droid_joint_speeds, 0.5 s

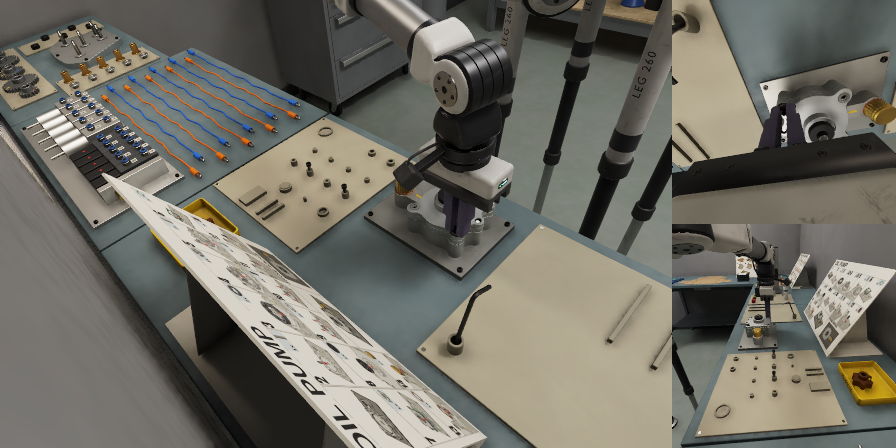R joints 31 106 -94 121 -78 78 77, 600 208 66, -1 1 -100, 20 -98 -1, 9. Torso joints 566. Base. Camera 923 521 527, -28 -65 -71, -85 51 -13

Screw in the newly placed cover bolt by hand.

[-0.02, 0.15, -0.10, 0.00, 0.10, -0.15, 1.93, 0.94, 0.003, 0.000, 0.000, 0.000]
